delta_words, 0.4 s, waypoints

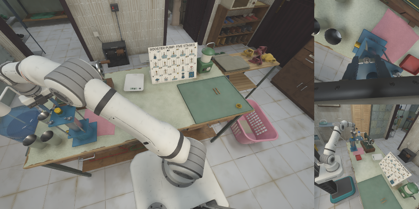R -537 526 359, 0 100 0, 66 0 75, 35. Base. Camera 802, 0 81 59, 100 0 0

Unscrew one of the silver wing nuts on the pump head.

R right 0 ccw 11 open 15 B500500500
